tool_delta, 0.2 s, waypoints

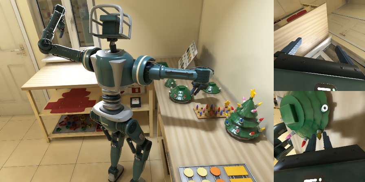R 406 753 1200, -36 92 16, 93 34 13, 22. L -663 297 1490, -51 77 39, -66 -64 40, 110. Base. Camera 835, -2 51 86, 100 5 0

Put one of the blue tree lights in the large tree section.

R499500492501500500500 B500500500
